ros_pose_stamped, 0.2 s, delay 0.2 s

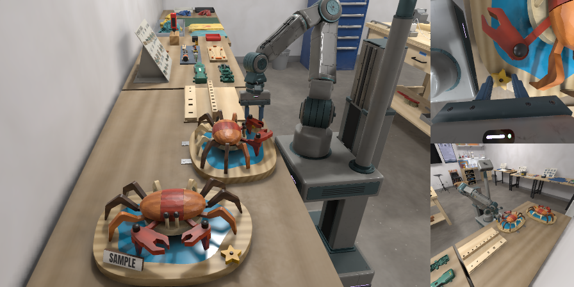R 296 -24 45, 0 15 -99, 100 -6 -1, 40. Base. Camera 594 1050 593, -12 -86 -50, -99 14 0
pose: {position: {x: 0.2963, y: -0.0238, z: 0.0450}, orientation: {x: -0.725, y: -0.685, z: -0.051, w: 0.052}}
gripper: {position: 0.0395}
base: {forward: 0.0000, left: 0.0000, turn_left: 0.000}

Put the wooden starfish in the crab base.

pose: {position: {x: 0.2963, y: -0.0238, z: 0.0393}, orientation: {x: -0.725, y: -0.685, z: -0.051, w: 0.052}}
gripper: {position: 0.0337}
